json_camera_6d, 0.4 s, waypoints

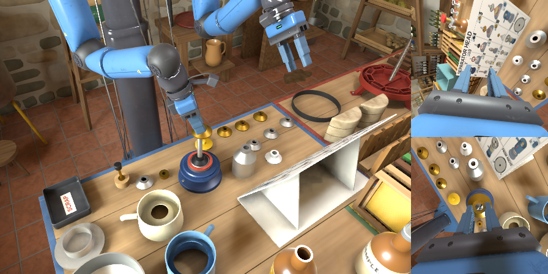R -19 -33 814, 34 63 70, 20 67 -71, 27. L 249 -195 772, 39 91 16, -55 9 83, 39. Base. Camera 776, 1 -72 -69
{"right": {"position": [-0.019, -0.033, 0.814], "rotation": [0.920, -0.380, -0.098, 0.203, 0.675, -0.709], "gripper": 0.027}, "left": {"position": [0.249, -0.195, 0.772], "rotation": [-0.737, 0.412, -0.536, -0.553, 0.089, 0.829], "gripper": 0.039}, "base": [0.000, 0.000, 0.000]}

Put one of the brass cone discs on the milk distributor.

{"right": {"position": [-0.025, -0.038, 0.822], "rotation": [0.919, -0.384, -0.094, 0.212, 0.679, -0.703], "gripper": 0.000}, "left": {"position": [0.249, -0.195, 0.772], "rotation": [-0.737, 0.413, -0.536, -0.553, 0.089, 0.829], "gripper": 0.039}, "base": [0.000, 0.000, 0.000]}
